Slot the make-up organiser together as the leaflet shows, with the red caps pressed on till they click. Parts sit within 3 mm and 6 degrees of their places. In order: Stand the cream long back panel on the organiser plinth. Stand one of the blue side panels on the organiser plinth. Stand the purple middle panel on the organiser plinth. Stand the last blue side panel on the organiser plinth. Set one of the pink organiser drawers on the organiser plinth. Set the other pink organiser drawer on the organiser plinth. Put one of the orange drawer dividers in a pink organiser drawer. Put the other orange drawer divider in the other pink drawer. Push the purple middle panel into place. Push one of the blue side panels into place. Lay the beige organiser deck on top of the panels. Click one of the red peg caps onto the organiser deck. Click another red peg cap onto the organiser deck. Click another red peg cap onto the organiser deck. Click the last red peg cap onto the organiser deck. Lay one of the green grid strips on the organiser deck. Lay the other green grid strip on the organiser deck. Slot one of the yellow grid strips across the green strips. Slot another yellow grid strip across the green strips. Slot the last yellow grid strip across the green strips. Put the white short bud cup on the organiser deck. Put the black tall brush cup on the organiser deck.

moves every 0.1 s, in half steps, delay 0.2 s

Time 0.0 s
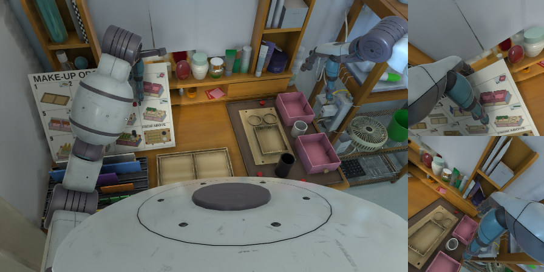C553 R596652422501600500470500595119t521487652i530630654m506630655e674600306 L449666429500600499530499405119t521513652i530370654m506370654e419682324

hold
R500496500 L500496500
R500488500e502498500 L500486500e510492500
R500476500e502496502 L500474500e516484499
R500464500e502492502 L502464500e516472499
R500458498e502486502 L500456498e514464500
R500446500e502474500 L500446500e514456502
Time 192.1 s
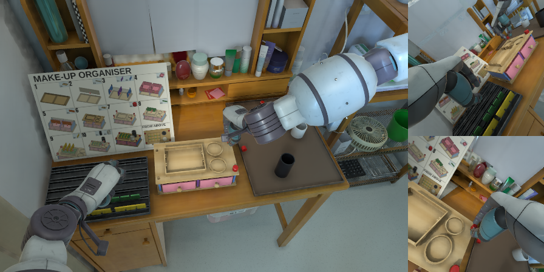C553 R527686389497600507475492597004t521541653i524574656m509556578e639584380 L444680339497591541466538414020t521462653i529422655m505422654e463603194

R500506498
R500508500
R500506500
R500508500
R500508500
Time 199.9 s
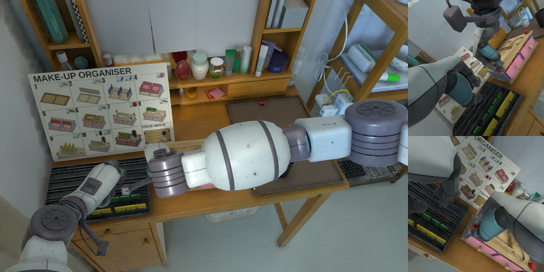C553 R472688355497600506475493597004t521540654i524573655m509556578e594617342 L444680339497591541466538414020t521462653i529422655m505422654e463603194

R500498500
R500494500
hold
hold
hold
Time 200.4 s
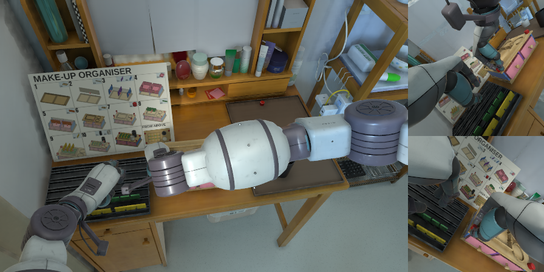C553 R472688355497600506475494597004t521540654i524573655m509556578e594617342 L444681339497591541466538414020t521462653i529422655m505422654e463603194

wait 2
R500502500
R500504500t502510497i502490497
Rt501503499i501497499
R500500500t500499500i500501500
R500498500
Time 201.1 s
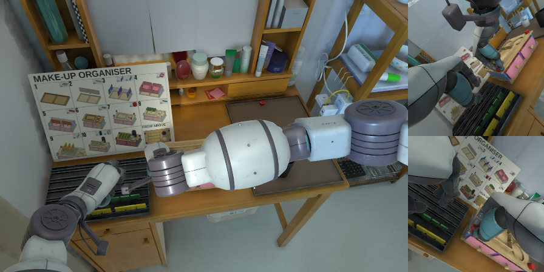C553 R472688355497600506475493597004t521540654i524573655m509556578e594617342 L444680339497591541466538414020t521462653i529422655m505422654e463603194

R500498500t500499500i499501500
R500496500
R502494500t500499500i500501500
R505478503t500496500i499504500m500500501
R511462508500498500500t500494500i499507500m500500502e514480526
R532456521500488502500t500496499m500498509e545478553
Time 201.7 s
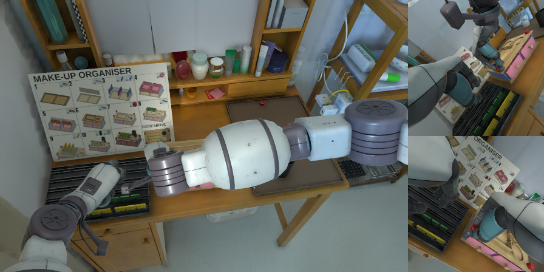C553 R472687355497600506475493597007t521538654i524575655m509556578e594617342 L444680339497591541466538414020t521462653i529422655m505422654e463603194

R554464534498478502500m500499506e579484574
R565478540499470504500m500499509e598492579
R563482538499464506500m500500506e603492572
R560490535497462507500m499500506e606490564
R558494535495462507500e605488558
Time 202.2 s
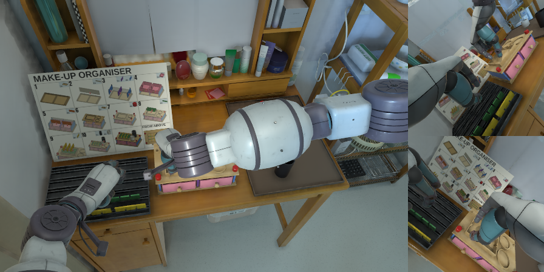C553 R481678361494600506462492592015t521533653i523582655m509554586e608613356 L444681339497591541466538414020t521462653i529422655m505422654e463603194

R558498535495462507500m500500502e604488552
R559498539495462507500e603486546
R559498539495462507500e599482539
R559500539495462507500e595478533
R559504537495460507500e588472530
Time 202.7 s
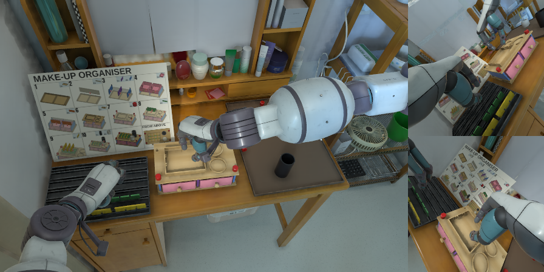C553 R496676370488599501433491574014t521533653i523582655m509554592e635609371 L444680339497591541466538414020t521462653i529422655m505422654e463603194

R559506539493460505500
R559506539493462505500
R557506539493464505500
R552510536493464505500
R548508537493468505500
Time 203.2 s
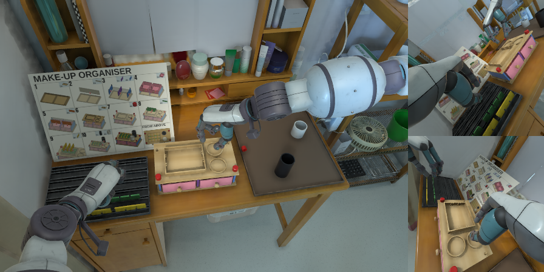C553 R512677380485599493412490547014t521533653i523582655m509554593e656601379 L444680339497591541466538414020t521462653i529422655m505422654e463603194

R544508535495470505500
R542512534494472503500
R540512532494472501500
R546518533494470501500e533572480
R552522536494466501500
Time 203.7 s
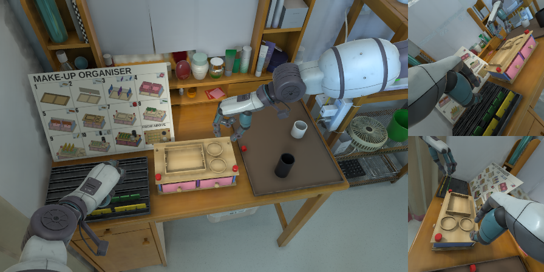C553 R524680388485597484403488519014t521533653i523582655m509554593e665592382 L444680339497591541466538414020t521462653i529422655m505422654e463603194

R554530536492462501500
R548530537492462501500
R543542529492466501500
R538548524494472501500
R527548518498484498500e476522490
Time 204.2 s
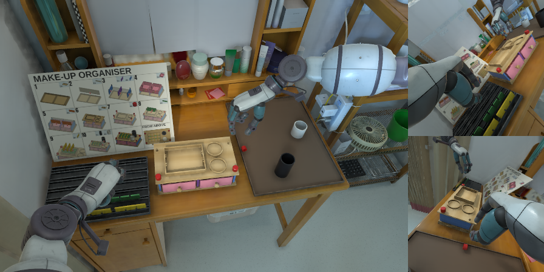C553 R538685396490596474402487488014t521533653i523582655m509554593e670609377 L444680339497591541466538414020t521462653i529422655m505422654e463603194

R516540512e483512495
R505522503e489506496
R502508500e496502499
R500500500500500500500e498498500
Re500500502
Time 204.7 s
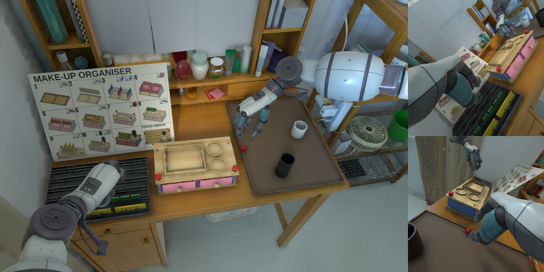C553 R544696400493595470404486476014t521533653i523582655m509554593e665615374 L444680339497591541466538414020t521462653i529422655m505422654e463603194

hold
hold
R498516490
R497536480
R496552476500500498500
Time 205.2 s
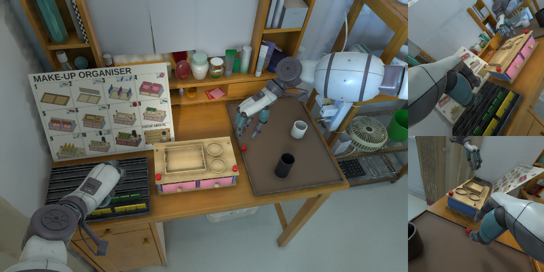C553 R544696400493595470404486476014t521533653i523582655m509554593e665615374 L444680339497591541466538414020t521462653i529422655m505422654e463603194

R495548483
R496538490
R501526494
R502512500
Rt500500501
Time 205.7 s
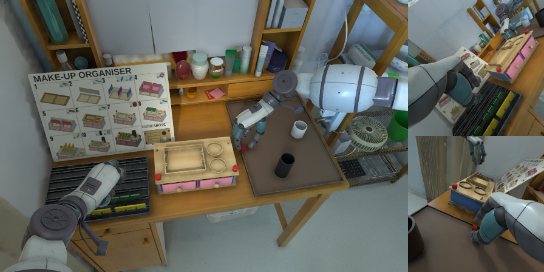C553 R543706396494595470404486476014t522533653i523582655m509554593e662621371 L444680339497591541466538414020t521462653i529422655m505422654e463603194

hold
hold
hold
Rt499498500
hold
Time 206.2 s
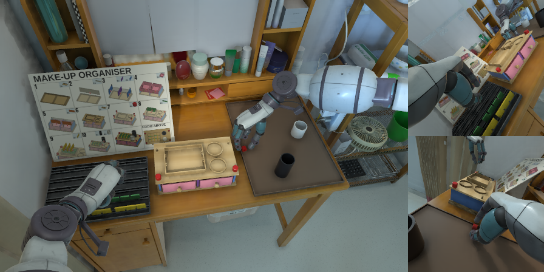C553 R543706396495595470404487476013t522535653i523582655m509554593e662621371 L444681339497591541466538414020t521462653i529422655m505422654e463603194

R500510498
R502506500t499497501
R502502500
R502500500
Rt499497501
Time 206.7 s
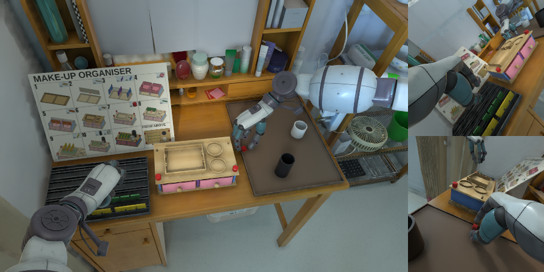C553 R543706396495595471404487476013t522535653i523582655m509554593e662621371 L444681339497591541466538414020t521462653i529422655m505422654e463603194

hold
hold
Rt499501500i500496500
Rt500505500i501493500
Rt500506500i501493500
